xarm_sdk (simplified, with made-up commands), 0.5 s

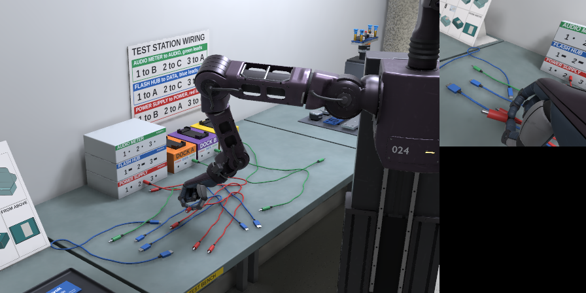R 17 -557 907, 44 -13 -89, -28 -96 0, 0, tips 13 28 91, 17 41 91, 5 38 53, -9 36 47, -19 35 43. Base. Camera 1339 -171 1642, -91 -21 -37, -22 97 1
arm.set_servo_cartesian([16.8, -557.4, 907.4, -179.8, -27.2, -16.4])
arm.set_gripper_position(0)
arm.move_thumb(13.4, 28.4, 90.6)
arm.move_index(17.4, 41.2, 91.2)
arm.move_middle(5.3, 38.0, 53.2)
arm.move_ring(-8.9, 35.9, 47.0)
arm.move_little(-18.6, 34.9, 42.5)
base.move(0.0, 0.0, 0.0)

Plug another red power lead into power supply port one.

arm.set_servo_cartesian([15.9, -556.3, 907.8, -179.8, -27.2, -16.4])
arm.move_thumb(15.3, 37.3, 86.8)
arm.move_index(17.4, 34.1, 87.2)
arm.move_middle(5.3, 38.0, 53.1)
arm.move_ring(-9.0, 36.0, 46.9)
arm.move_little(-18.2, 34.9, 42.9)
base.move(16.3, -16.3, -2.5)
